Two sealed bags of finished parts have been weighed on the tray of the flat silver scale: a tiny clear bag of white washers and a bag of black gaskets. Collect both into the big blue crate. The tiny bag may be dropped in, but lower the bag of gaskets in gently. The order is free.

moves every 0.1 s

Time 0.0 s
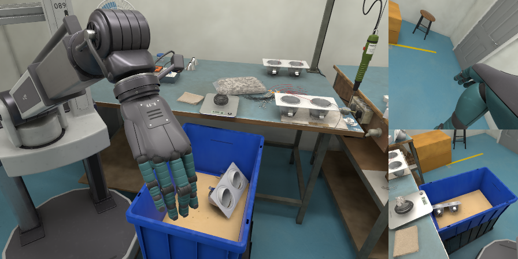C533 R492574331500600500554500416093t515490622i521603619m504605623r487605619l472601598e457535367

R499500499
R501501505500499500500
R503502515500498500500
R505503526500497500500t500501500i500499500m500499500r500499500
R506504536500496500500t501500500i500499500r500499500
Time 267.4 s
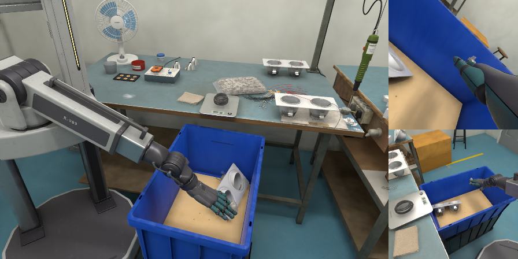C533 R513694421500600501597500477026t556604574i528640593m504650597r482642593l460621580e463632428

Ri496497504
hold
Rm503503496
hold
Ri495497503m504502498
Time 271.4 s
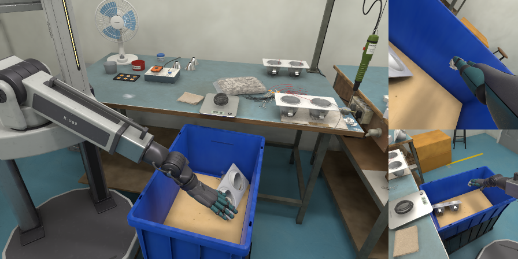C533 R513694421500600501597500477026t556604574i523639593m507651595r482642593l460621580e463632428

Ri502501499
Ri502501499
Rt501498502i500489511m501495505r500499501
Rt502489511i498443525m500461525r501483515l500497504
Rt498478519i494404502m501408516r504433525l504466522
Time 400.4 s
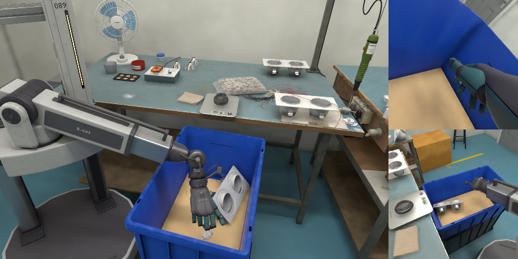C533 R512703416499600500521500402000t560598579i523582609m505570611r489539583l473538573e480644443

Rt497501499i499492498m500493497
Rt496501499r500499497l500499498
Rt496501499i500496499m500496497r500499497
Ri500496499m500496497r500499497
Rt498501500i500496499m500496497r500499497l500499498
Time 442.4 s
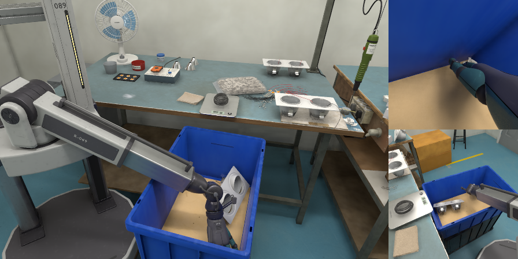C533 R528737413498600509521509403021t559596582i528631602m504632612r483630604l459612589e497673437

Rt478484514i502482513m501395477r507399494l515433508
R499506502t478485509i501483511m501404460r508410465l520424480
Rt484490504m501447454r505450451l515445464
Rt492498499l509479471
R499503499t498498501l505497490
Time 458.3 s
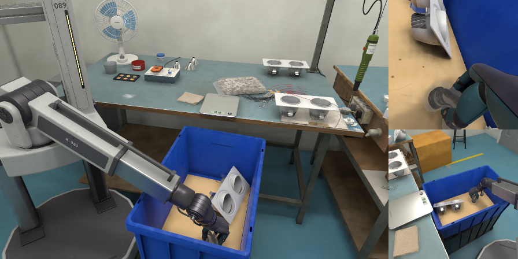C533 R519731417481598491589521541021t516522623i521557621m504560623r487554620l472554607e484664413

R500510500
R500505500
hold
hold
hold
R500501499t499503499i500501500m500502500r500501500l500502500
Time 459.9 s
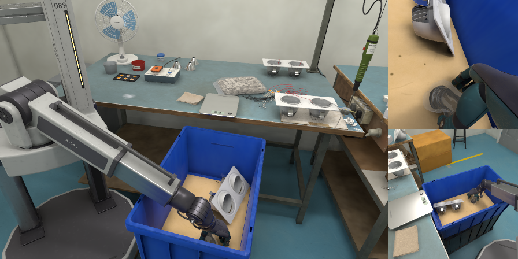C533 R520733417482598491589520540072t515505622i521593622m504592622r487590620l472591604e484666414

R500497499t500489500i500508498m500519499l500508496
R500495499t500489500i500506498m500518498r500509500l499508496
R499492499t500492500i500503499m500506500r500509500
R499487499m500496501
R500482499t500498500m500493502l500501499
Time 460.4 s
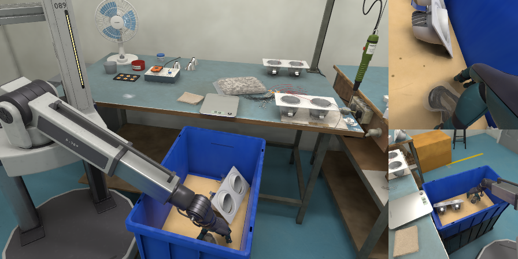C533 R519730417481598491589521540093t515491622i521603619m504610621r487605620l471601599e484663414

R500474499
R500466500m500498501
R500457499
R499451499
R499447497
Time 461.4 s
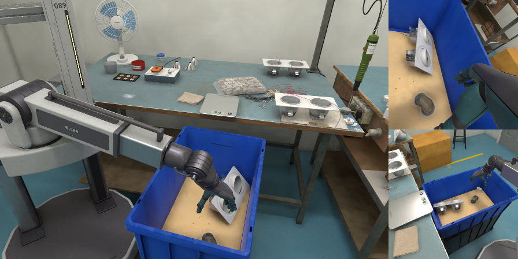C533 R519680415482598491589520541093t515490622i521603619m504605623r487606619l471601598e482621412

R499452488
R499460489
R499469491
R499478494
R500487496
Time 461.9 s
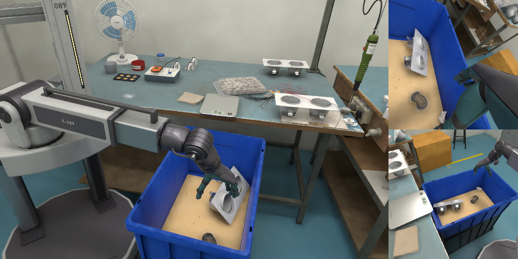C533 R519660410482598491589521541093t515490622i521603619m504605623r487606619l471601598e481604408

hold
R500499498
hold
hold
hold
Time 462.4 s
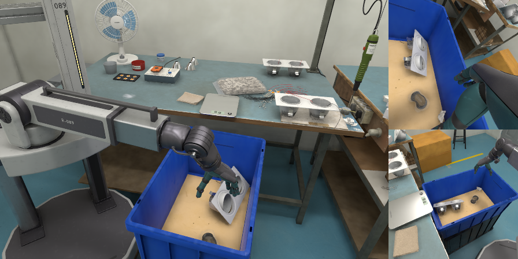C533 R519659410481598491589521541093t515490622i521603619m504605623r487606619l471601598e481603408

hold
hold
hold
hold
hold
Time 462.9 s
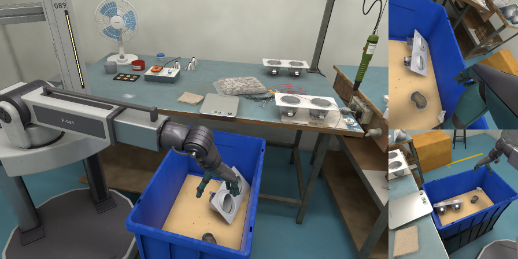C533 R519659410481598491589521541093t515490622i521603619m504605623r487606619l471601598e481603408

done
